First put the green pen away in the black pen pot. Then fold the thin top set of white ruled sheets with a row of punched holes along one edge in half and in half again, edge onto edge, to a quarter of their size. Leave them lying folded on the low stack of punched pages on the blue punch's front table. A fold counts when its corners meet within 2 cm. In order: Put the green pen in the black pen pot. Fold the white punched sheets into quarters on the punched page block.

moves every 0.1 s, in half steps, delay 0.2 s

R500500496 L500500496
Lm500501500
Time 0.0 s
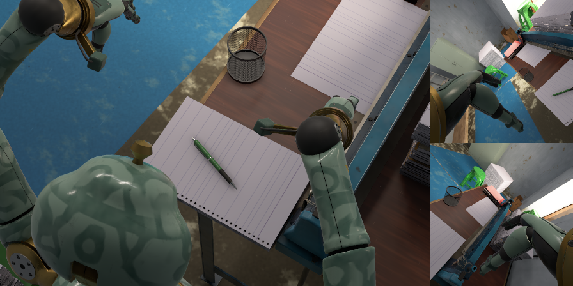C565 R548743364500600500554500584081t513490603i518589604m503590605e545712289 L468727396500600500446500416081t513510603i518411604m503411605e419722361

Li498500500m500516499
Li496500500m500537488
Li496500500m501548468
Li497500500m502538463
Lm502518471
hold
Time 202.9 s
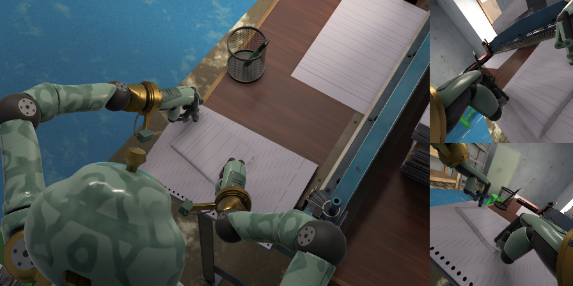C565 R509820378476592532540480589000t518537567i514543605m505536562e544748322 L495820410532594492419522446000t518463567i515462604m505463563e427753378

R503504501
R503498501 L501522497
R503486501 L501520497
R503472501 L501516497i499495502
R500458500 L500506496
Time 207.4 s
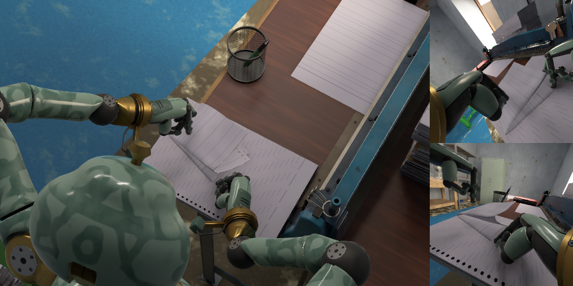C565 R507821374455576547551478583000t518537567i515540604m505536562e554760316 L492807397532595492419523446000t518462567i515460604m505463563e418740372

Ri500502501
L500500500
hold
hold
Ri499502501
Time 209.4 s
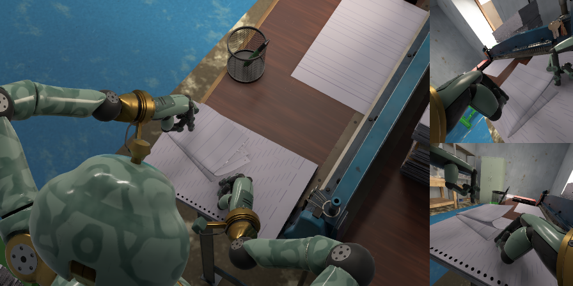C565 R510818373456577547552479583000t518537567i514543605m505536562e557758314 L494807400531595492419522446000t518462567i515460604m505463563e420740372

R504452494492500486500 L518500521
R488456512488498477500 L517504519
R475464528483498471500i500499500 L515510515
R471482537483500472500i500498500 L510518509
R470500535488500479500i500499500 L504526500
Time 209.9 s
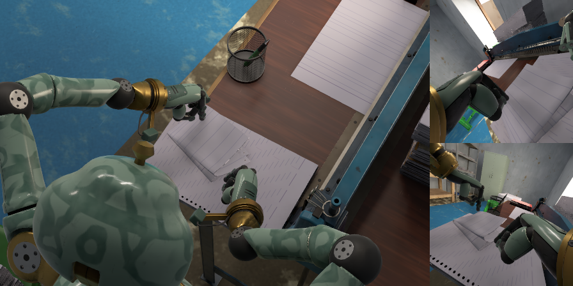C565 R510807373469587538548480585000t518537567i514541605m505536562e550740316 L499808406531595492419522446000t518462567i515460604m505463563e427741375

R477518523494500487500 L505530496
R489530509498500495500i500501500 L506528493
R499536498 L506526493
R501536493500500500500 L504524494
R501532493 L502516495
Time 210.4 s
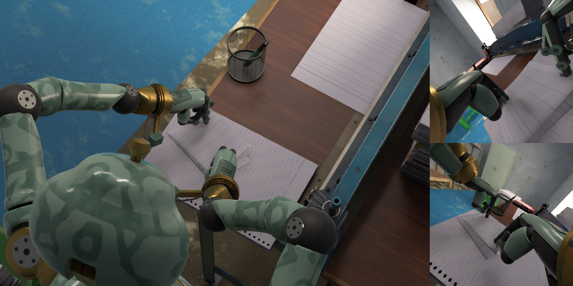C565 R505812379479592533546480587000t518537567i515539604m505536562e539741322 L500816406531595492419522446000t518462567i515460604m505463563e428748377

R501524493i500501500 L498508496
R500516496 L499504498
R500510496i500501500
Ri500501500 L500502496i500499500
hold
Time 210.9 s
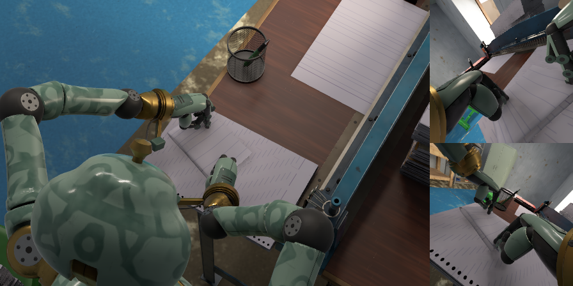C565 R505818379479592533546480587000t518537567i515538604m505536562e539745324 L500819406532595492419522446000t518462567i515461604m505463563e427751378

Li500498501
hold
Ri499502501
Li499498501
Ri499504501
Ri499504501 L500498496
R501502497i499504501
Ri499505501
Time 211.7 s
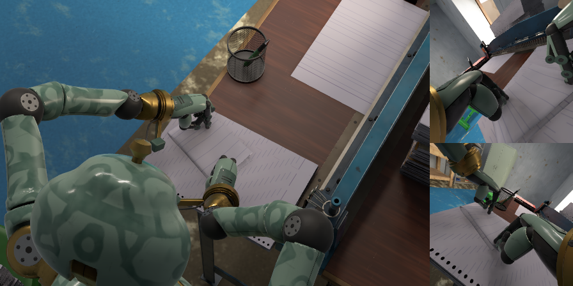C565 R505818378479592533546480587000t518537567i515539604m505536562e539745324 L500819405532595492419522446000t518462567i514459605m505463563e427751378

hold
Ri499505501
R502500495i499506502 L500502496
R504504494 L499504494
R507506490i499504501 L495504489
R511504484 L492502482i500501500
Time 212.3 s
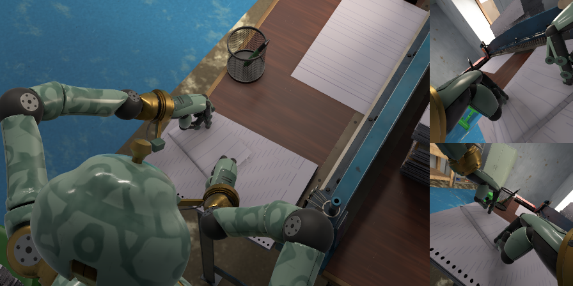C565 R505818378479592533546480587000t518537567i514542605m505536562e539746324 L500819405532595492419522446000t518462567i514459605m505463563e427752378

R512502482i500499500 L492502477
R512500484 L493502479
R510502487i500497499 L495504483
R507508490i500497499 L498508490i500501500
R502512495i500496499 Li500501500
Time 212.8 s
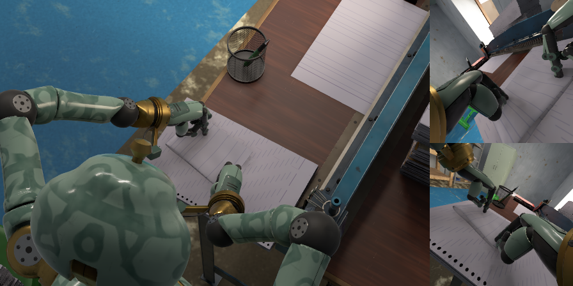C565 R508819375479592533546480587000t518537567i514544606m505536562e542746322 L498820401532595492419523446000t518462567i514459605m505463563e424752377

R501516497
R501518497i500495499 Li500502499
hold
R501518497i501495498
Li499500500
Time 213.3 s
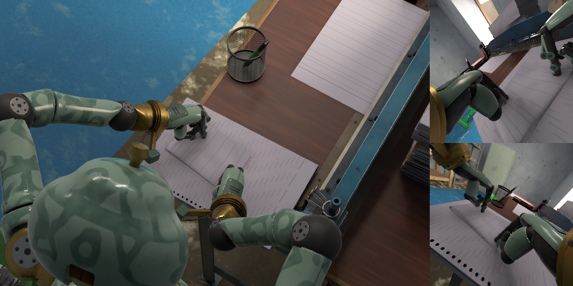C565 R508820375479592534546478586000t518537567i514542605m505536562e542747323 L498820400532594492419523446000t518462567i514460605m505463563e424753377

L499506498i500499500
Ri500495498
Ri500494498
Li500501500
hold
hold
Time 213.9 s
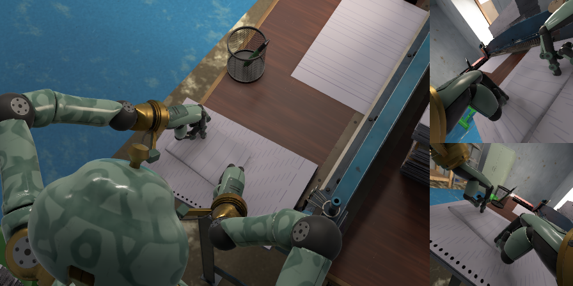C565 R509820375479592534546478586000t518537567i514541605m505536562e542747323 L498820401532594492419523446000t518463567i515460604m505463563e424753377

R499504494 Li499500500
R499490492e505490496 Li500501500
R502474490e507478490
R506466489498500501500i500498499e505468487
R505488487e508488492 Li500499500
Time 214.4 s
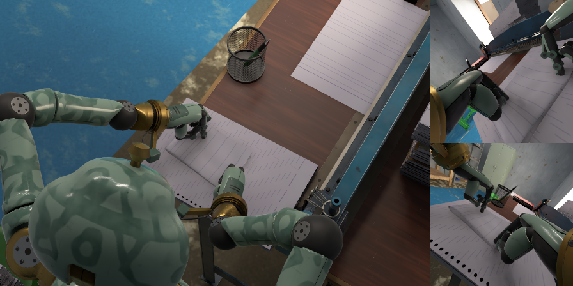C565 R509818374479592533546480587000t518537567i515537604m505536562e543744321 L499820401532594492419523446000t518463567i515461604m505463563e424752377

R502516486i499502501e505514502
R502528490i499504502e505528506
R501528493 Li500501500
R500526496i500503501 Li500501500
R499520498
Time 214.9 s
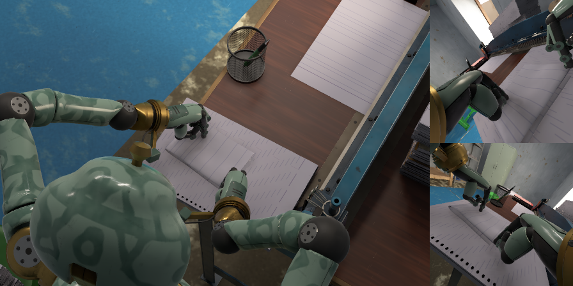C565 R510819372479592532546481587000t518537567i515538604m505536562e545746321 L498820401532594492419523446000t518462567i515459604m505463563e424752377

R500518496
R499520498i499503501
R500518500
R500514500
R500500500i499503501
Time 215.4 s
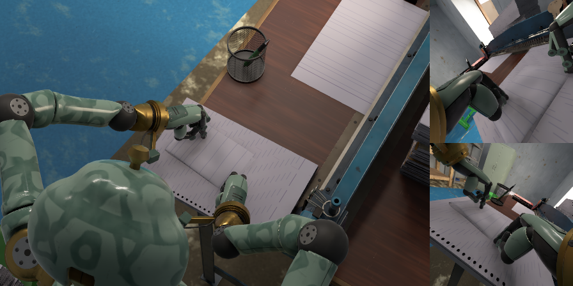C565 R510821371479592533546479586000t518537567i515538604m505536562e545748322 L498820400532594492419523446000t518462567i514459605m505463563e424753377

R499482503i499504501 Li500502499
R492466512i499504501
R483460516
R478484514i499503501
R478512510i500501501 Li500501500
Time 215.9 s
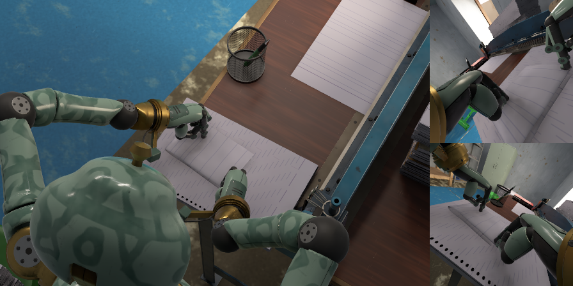C565 R509816374479592532546481587000t518537567i514540604m505536562e542742321 L499820401532594492419523446000t518462567i515461604m505463563e424752377

R486526504i500499500
R497530497i500499500 Li500501500
R501528493
R500524496
R500520496
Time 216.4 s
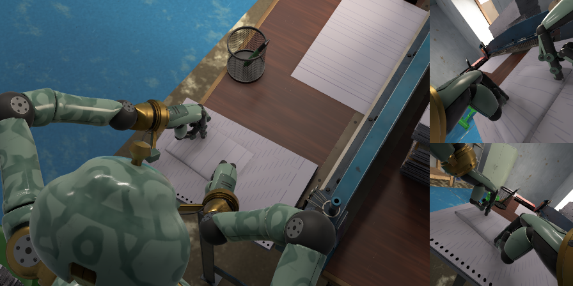C565 R505820376479592532546481587000t518537567i514541605m505536562e540747324 L498820401532594492419523446000t518462567i515460604m505463563e424752377

R500522496
hold
R501520497496500500500i500502501
R502508499
R500492500
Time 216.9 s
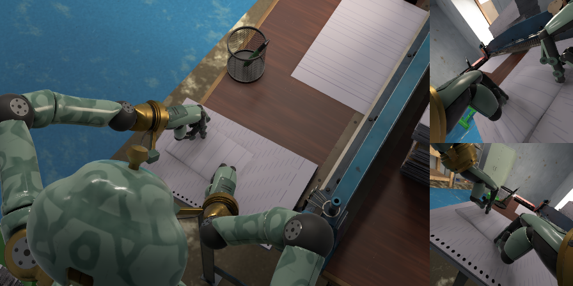C565 R505820375479592533546479586000t518537567i515539604m505536562e540748324 L498820400532594492419523446000t518462567i514459605m505463563e424753377

R495474509i499501500
R489460514
R483480510
R481508506
R490524502i500499500
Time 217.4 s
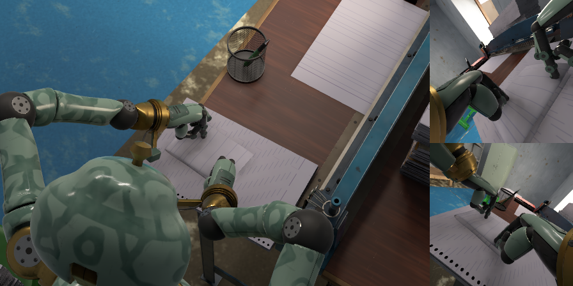C565 R503815378479593532546481587000t518537567i514541605m505536562e537743324 L499820401532594492419523446000t518462567i515461604m505463563e424752377

R498530496
R500528496 Li499500500
R500524496
R499520494
R500522496i500501500
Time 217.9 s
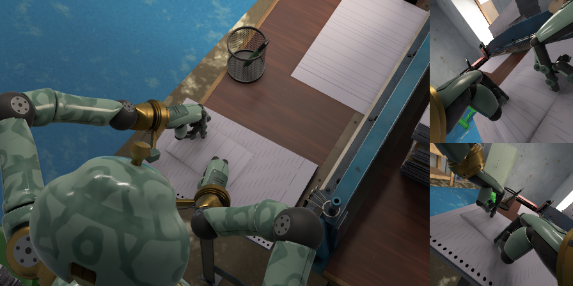C565 R501820379479592533546480586000t518537567i515539604m505536562e536748326 L498820401532594492419523446000t518462567i514460605m505463563e424753377

Ri500501500 Li500501500
Ri500502501
Ri500501500
hold
R499522498i499502501
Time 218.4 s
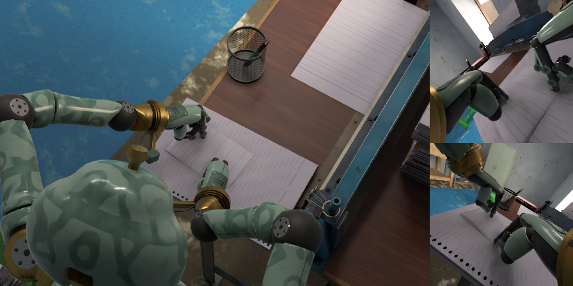C565 R501820378479592533546479586000t518537567i515539604m505536562e536748326 L498820400532594492419523446000t518462567i514459605m505463563e424753377

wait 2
R498508496496492502500i499503501
R497494497496482502500i499503501
R494476507498476501500i499502501 Li500501500
R490464513500476500500
R485482515500484500500
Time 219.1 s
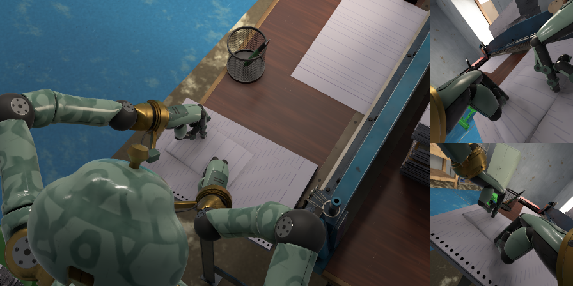C565 R501819379476592530539481590000t518537567i514540605m505536562e538745324 L499820401532594492419523446000t518462567i515461604m505463563e424753377

R486508517i500501500
R491524509i500499500 Li500499500
R497528497e505534506
R499526494i500501500e504528505
R500522496e502522504
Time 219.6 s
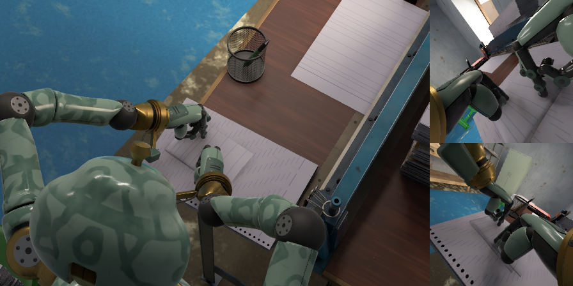C565 R497819382473592527530481594000t518537567i515540604m505536562e537747325 L498820401532594492419523446000t518462567i515460604m505463563e424752377

R500522496e500522504
R498524496e500520504
R499520498i500498500e497512503 Li500502500
R499514498e496504502
R496494502 Li500502499
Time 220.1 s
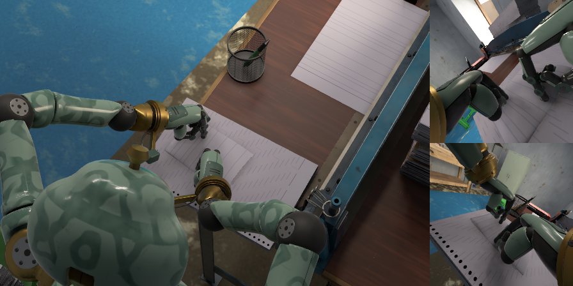C565 R497820382473592529530480593000t518537567i515540604m505536562e537749325 L498820400532594492419523446000t518462567i514459605m505463563e424753377

R494474505498498501500i499502501
R486474513
R478488514 Li500502500
R481510506
R492526497
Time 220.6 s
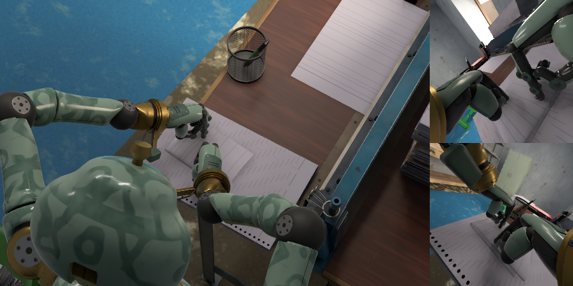C565 R495816385473592527529481594000t518537567i514540605m505536562e534745326 L499820401532594492419523446000t518462567i515461604m505463563e424752377

R499528494 Li500500499
R500524496
R500522496
R500524496 Li500503499
Li500503499
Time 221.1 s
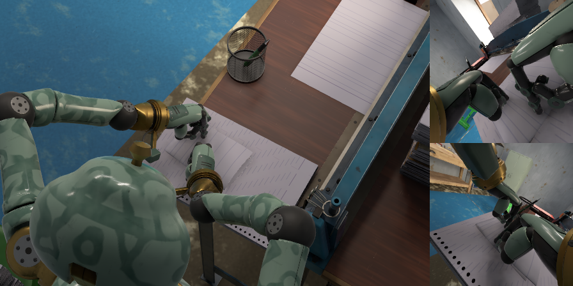C565 R493820385473592528529480593000t518537567i514540605m505536562e533749327 L498820400532594492419523446000t518462567i514459604m505463563e424753377

R501520497 Li501505499
R500502500 Li501507498
R497484503 Li501508497
R489474514
R479476516i500501500e484494503
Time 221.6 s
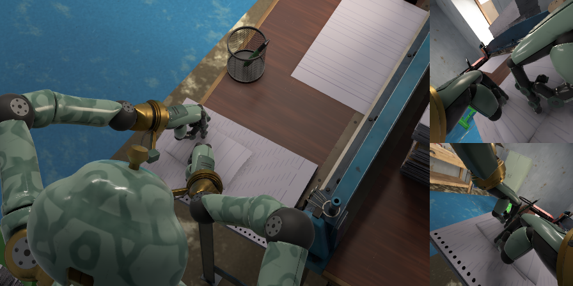C565 R493819386473592527529481594000t518537567i514540605m505536562e532748327 L498820401532594492419523446000t518462567i515461604m505463563e424753377

R479498507e494516505
R488522499e501532506 Li501504498
R496528495e501534506
R499526494i500502501e504536505
R500520496i500502501e507528501
